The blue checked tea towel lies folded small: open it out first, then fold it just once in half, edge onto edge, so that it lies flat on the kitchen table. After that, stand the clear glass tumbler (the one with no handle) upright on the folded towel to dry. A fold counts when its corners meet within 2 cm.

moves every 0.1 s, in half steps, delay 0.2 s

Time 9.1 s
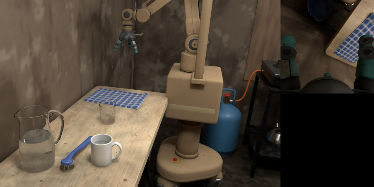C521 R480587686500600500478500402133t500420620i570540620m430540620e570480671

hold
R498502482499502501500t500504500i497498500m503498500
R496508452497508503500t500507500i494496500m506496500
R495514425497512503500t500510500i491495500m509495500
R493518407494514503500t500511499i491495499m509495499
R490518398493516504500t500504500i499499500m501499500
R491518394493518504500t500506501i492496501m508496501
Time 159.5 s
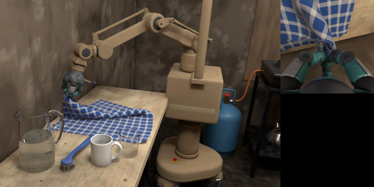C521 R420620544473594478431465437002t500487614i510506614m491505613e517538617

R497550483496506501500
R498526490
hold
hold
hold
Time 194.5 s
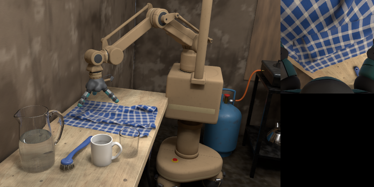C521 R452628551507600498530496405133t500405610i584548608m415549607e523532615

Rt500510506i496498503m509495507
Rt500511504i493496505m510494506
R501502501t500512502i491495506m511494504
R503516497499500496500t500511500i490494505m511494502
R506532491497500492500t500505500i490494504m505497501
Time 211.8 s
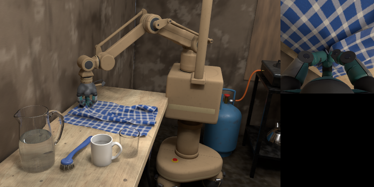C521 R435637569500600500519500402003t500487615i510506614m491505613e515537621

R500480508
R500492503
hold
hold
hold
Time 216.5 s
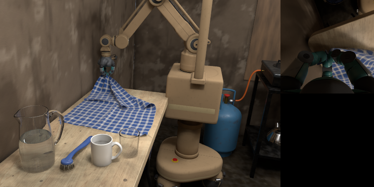C521 R448626666501600500546500411003t500488615i510506614m491505613e523504667

R503482534
R503484531
R502492518
R500496508
hold
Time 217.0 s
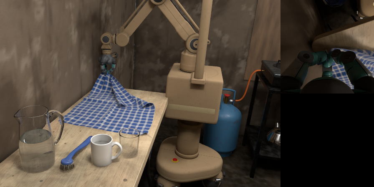C521 R448623672501600500546500411003t500488615i510506614m491505613e525503670

hold
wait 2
R495486473499506501500
R488472444499514501500
R485464424499518501500
R483460417499518501500
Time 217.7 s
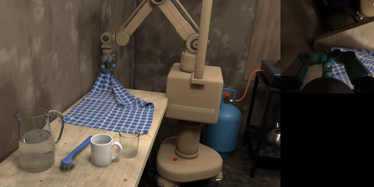C521 R447621669500600500544500410003t500488615i510506614m491505613e526501668

R482458413499518501500
R482460413497518503500
R480466411497520503500
R480470411497520503500
R480476408497520503500
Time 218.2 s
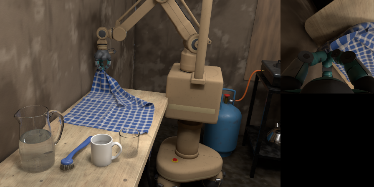C521 R442611647499600499528499404003t500488615i510506614m491505613e529499659

R482480407497518503500
R480484406499518501500
R479486407497520500500
R480488406496520501500
R480494408497520503500
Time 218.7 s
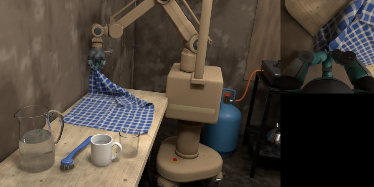C521 R438605626497600498512499401003t500488614i511506614m491505613e528501652

R480504408497518503500
R479516410496518501500
R480526414496518501500
R479534418496518501500
R480538423497518503500i488493488
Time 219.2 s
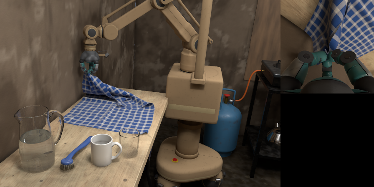C521 R431606599496600497493496400003t500488614i511506614m491505613e523511639

R482540424497518503500
R483540428496516501500
R483538434497516500500
R483540437497516500500
R483540437497516503500
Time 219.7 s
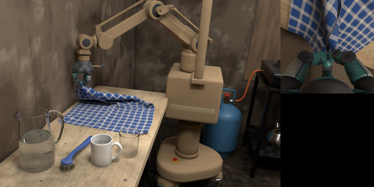C521 R427615581494600495479494402003t500488614i511506614m491505613e518523631

R485538441497512503500
R485534446499510501500
R487532451497508500500
R488532452497508500500
R489528456499506501500
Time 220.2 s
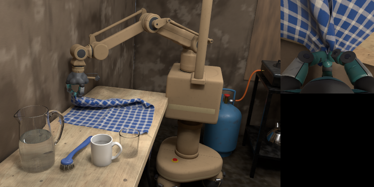C521 R422626565493600495467493406003t500488614i511506614m491505613e513540623

R491524463499506501500
R494514477
hold
hold
hold
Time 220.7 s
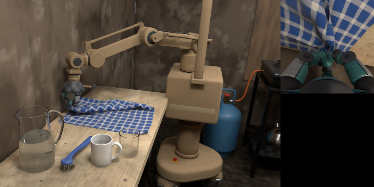C521 R420633555492600494462492408003t500488614i511506614m491505613e512557618

R506488525500492500500
R514478552501484499500
R521468573503480500500
R521466576503478500500
R522470577503478500500
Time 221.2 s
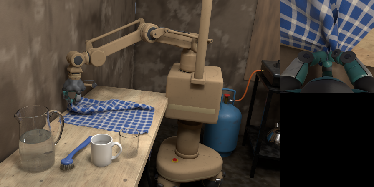C521 R421630561493600494469492405003t500488614i511506614m491505613e513543622

R521474579504478499500
R522478583504478499500
R521484585504476499500
R521488587504476499500
R523492586504478499500
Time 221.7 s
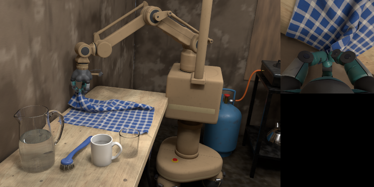C521 R427623582494600495488494401003t500488614i511506614m491505613e516524632

R523492586503478497500
R523494586503476497500
R523496586504476499500
R523498586504478499500
R523500586504478499500
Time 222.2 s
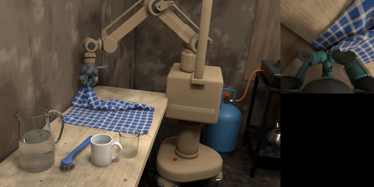C521 R432622603496600496507496400003t500488614i510506614m491505613e519515640

R520504583503478497500
R520506580503478497500
R520508583501478499500
R520508583503478500500
R518508582504478499500
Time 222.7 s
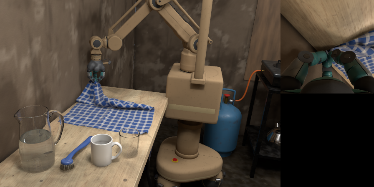C521 R439623627498600498530498404003t500488614i510506614m491505613e521508651

R518508576503480497500
R518506573501482499500
R515506568501484499500
R514504563501486499500
R514506561501488499500
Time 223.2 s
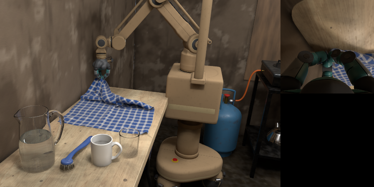C521 R443625647499600499546499411003t500488614i510506614m491505613e522506660

R516504561501488499500
R514504561503488500500
R512504559503488500500
R512506554501490499500
R511504544501492499500
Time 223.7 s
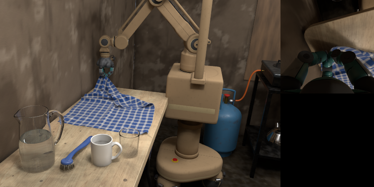C521 R447626663499600500556500417003t500488614i510506614m491505613e523505667

R507502527501494499500
hold
hold
hold
hold
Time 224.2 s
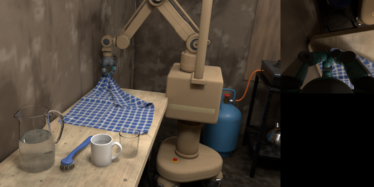C521 R449627671501600500561500421003t500488614i510506614m491505613e523504669

R501520504
R503540508
R503550511
R504548513
R504544513
R503540508
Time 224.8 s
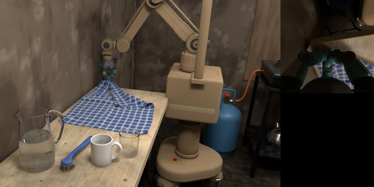C521 R449634672501600500561500421003t500488614i510506614m491505613e519508670

R501524504
R501508501
hold
hold
Rt500508494i488493489
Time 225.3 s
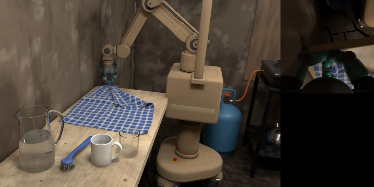C521 R450642674501600500561500421003t500488614i510506614m491505613e514514671

Rt500504497i493496494m506497495
Rt500494502i503502501m496503502
Rt500488505i511506505m488507506
Rt500487505i512507506m487508506
Ri510506505
Rt500496501m494503502
Ri502501501m498501501
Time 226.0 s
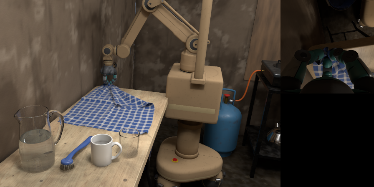C521 R450642674501600500561500421024t500477619i519511618m481511618e514514671

hold
hold
R503472497500504500500t500498500i502501500m498501500
R504446493500510500500t500494500i505503500m495503500
R508438486500514500500t500491500i508505500m492505500
R508448480500518500500t500489500i510506500m490506500
